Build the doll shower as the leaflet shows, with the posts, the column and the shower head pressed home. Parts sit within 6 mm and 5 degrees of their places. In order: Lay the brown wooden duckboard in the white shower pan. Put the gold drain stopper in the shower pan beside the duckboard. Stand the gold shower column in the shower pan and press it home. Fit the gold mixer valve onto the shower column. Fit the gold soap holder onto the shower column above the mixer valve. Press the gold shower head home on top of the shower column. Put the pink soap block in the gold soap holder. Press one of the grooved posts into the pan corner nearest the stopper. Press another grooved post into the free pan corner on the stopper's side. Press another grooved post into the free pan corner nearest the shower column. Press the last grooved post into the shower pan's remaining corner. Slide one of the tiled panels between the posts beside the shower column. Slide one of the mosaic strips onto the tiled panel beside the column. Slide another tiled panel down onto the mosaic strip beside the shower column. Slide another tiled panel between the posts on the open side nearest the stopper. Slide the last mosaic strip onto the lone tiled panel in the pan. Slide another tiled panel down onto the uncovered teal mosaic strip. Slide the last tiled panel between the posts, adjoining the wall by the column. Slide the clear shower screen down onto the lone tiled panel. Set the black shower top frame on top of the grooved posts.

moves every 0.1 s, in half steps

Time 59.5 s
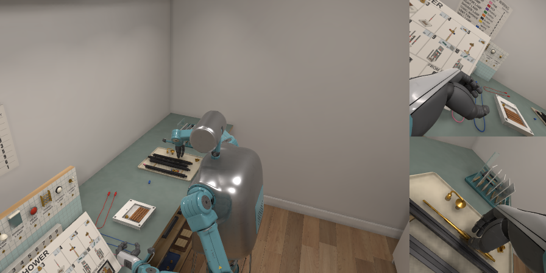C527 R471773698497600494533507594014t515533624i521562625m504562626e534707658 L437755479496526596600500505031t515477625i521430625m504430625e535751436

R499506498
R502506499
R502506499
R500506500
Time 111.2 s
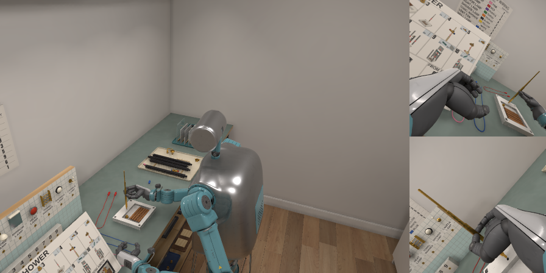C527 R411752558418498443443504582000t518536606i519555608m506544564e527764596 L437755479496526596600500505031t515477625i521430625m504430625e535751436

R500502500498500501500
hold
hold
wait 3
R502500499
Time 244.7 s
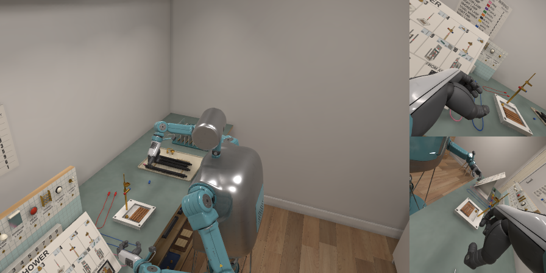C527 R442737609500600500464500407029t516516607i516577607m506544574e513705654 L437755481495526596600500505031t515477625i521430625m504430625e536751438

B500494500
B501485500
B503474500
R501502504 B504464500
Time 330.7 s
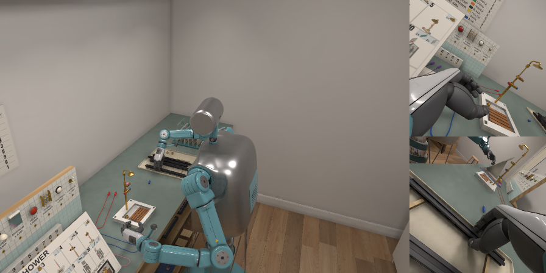C527 R442776660500600500466500406012t515532624i521559625m504559625e516719681 L434755510495526596600500505031t515477625i521430625m504430625e532750468

Rt501517495i500492497m500494498
Ri499491497
Ri499491497
Rt501514496
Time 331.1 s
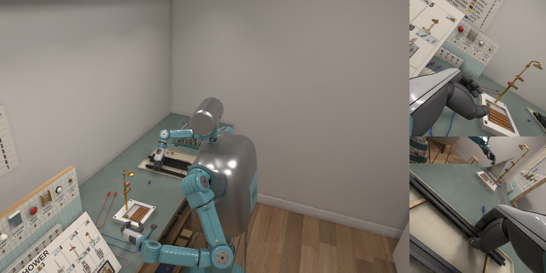C527 R442776660500600500466500406010t515534624i521559625m504559626e516719681 L434755510495526596600500505031t515477625i521430625m504430625e532750468

Rm501494497
hold
hold
R500494500
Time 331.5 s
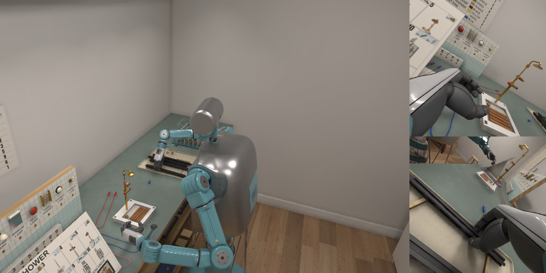C527 R442776660500600500466500406010t515534624i521559625m505559625e516719681 L434755510495526596600500505031t515477625i521430625m504430625e532750468

R500488500
R500482500
R501478498
R500474498
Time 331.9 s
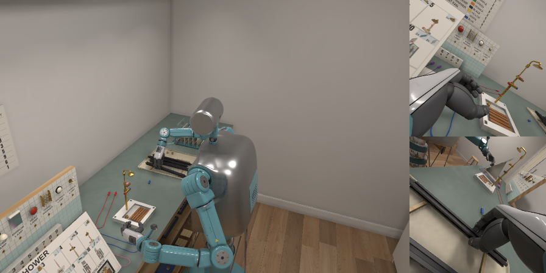C527 R442773660500600500466500406010t516533624i521559625m505559625e517717682 L434755510495526596600500505031t515477625i521430625m504430625e532750468

R500470500
R500470500
R500474500
R500486500
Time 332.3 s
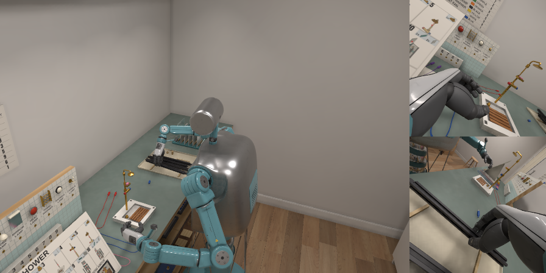C527 R442767660500600500466500406010t516533624i521559625m505559625e517715683 L434755510495526596600500505031t515477625i521430625m504430625e532750468

hold
hold
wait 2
B499501500
B491507500
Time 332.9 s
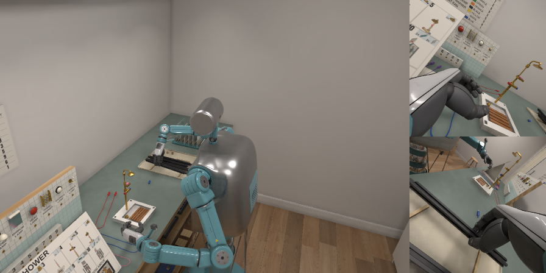C527 R442766660500600500466500406010t516533624i521559625m505559625e517715683 L434755510495526596600500505031t515477625i521430625m504430625e533750467

B480517500
B469525499
B465528499
B468526500
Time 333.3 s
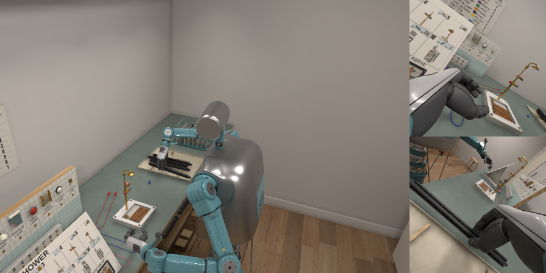C527 R451766647500600500466500406010t516533624i521559625m505559625e526715670 L442755497495526596600500505031t515477625i521430625m504430625e540750454

B478518500
B491507500
hold
hold
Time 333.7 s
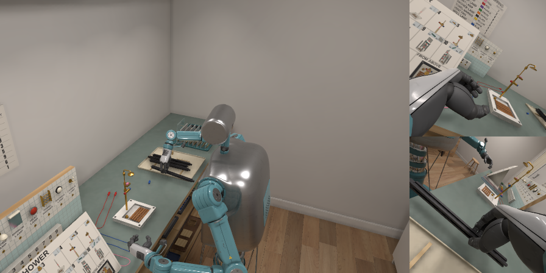C527 R454767640500600500466500406010t516533624i521559625m505559625e530715663 L446755490495526596600500505031t515477625i521430625m504430625e545750448

R500498500
hold
hold
hold
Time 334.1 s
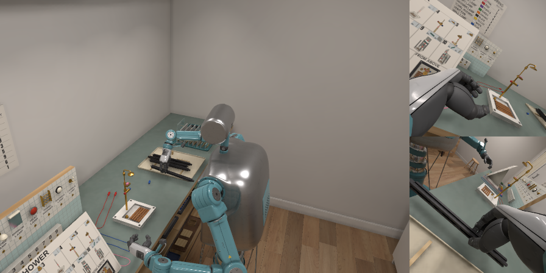C527 R454766641500600500466500406010t516533624i521559625m505559625e529715664 L446755491495526596600500505031t515477625i521430625m504430625e544750448

R500494498500500502500
R499486494501500506500
R496476493504500509500
R495466489505500513500
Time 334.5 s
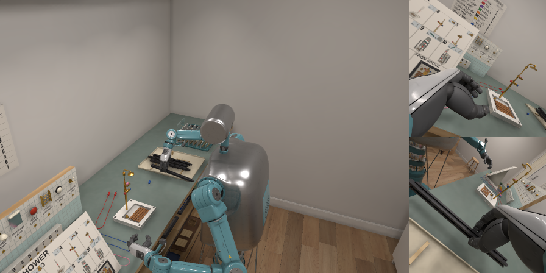C527 R454764640496600501466500406010t516533624i521559625m505559625e531714665 L446755491495526596600500505031t515477625i521430625m504430625e544750448

R492456485506498517500m500495498
R491448482507498521500
R490444476507500521500
R486440469507500521500
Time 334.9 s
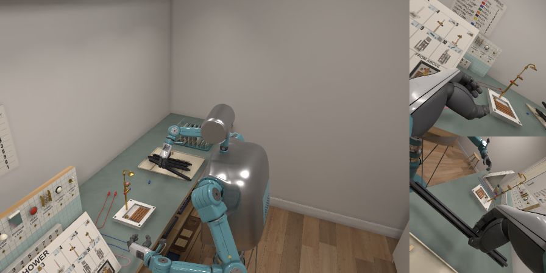C527 R452755637484598506467501406010t516533624i521559625m505559625e534711667 L446755491495526596600500505031t515477625i521430625m504430625e544750448

R481438457506500523500
R477436452506500523500
R476432448508500523500
R475432444508500523500
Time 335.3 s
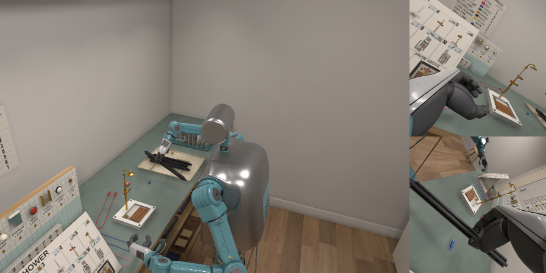C527 R446739627466593512467500406010t516533624i521559625m505559625e533709667 L446755491495526596600500505031t515477625i521430625m504430625e544750448

R474432440508498523500e472482497
R474434440508498523500
R476436438508500523500
R477438436505500521500
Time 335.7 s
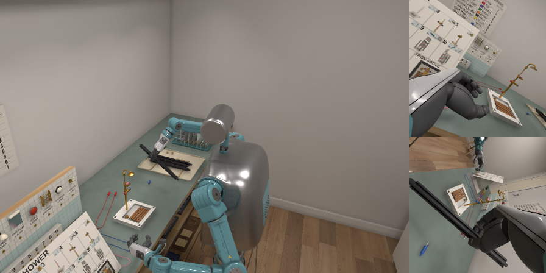C527 R440725614451585518467501406010t516533624i521559625m505559625e526705665 L446755491495526596600500505031t515477625i521430625m504430625e544750448

R479440433504500517500
R478442431504500516500
R479444427505500513500
R479446425505500513500
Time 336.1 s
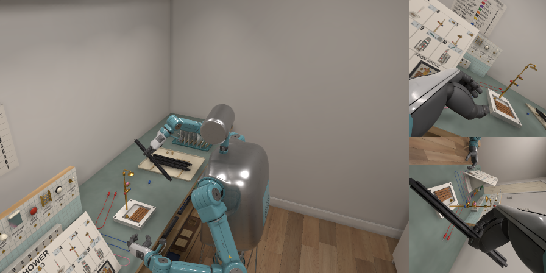C527 R435712599441578521467500406010t516534624i521559625m505559625e514702660 L446755491495526596600500505031t515477625i521430625m504430625e544750448

R480446422503500514500
R481446424503500512500
R481446424503500512500
R479448425503500512500
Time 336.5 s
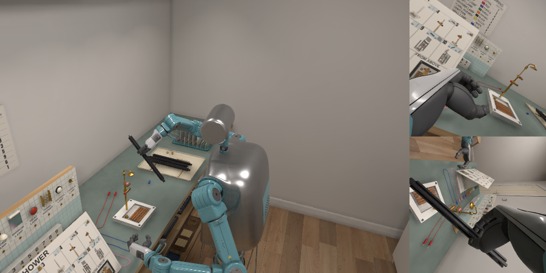C527 R430700583435572523466500406010t516534624i521559625m505559625e501696650 L446755491495526596600500505031t515477625i521430625m504430625e544750448

R478458423505498511500
R477468419505498511500
R476480415503500512500
R475488411502500510500t501515495m500496499
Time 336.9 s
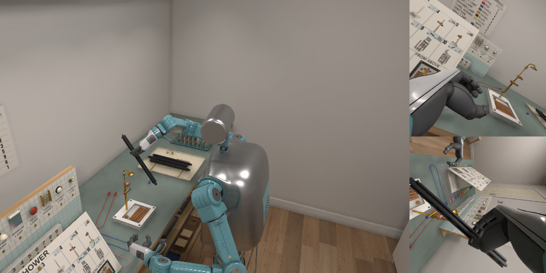C527 R425693566429566525467500406010t516534624i521559625m505559625e490690637 L446755491495526596600500505031t515477625i521430625m504430625e544750448

R473498410502500510500e463482427
R470502408502500510500
R471504412502500510500
R472506416502498510500
